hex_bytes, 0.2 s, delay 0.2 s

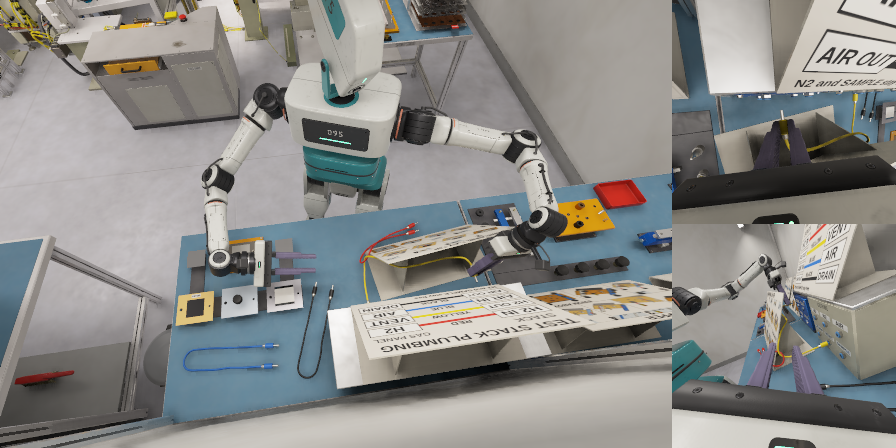R -83 861 317, 97 22 8, -4 49 -87, 30. L 414 889 300, -34 93 -16, -90 -37 -22, 14. Base. Camera 1060, -1 89 46, 100 1 0

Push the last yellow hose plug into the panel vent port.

80B8018228137F67FBC398498A384C7FD7DC859FFF800800860
